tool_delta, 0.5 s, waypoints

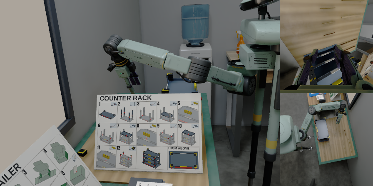R -57 384 1188, 27 89 37, 28 -44 85, 51. Base. Camera 627, -2 33 94, 100 7 0

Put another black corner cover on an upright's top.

R581384528520521431500 B500500500
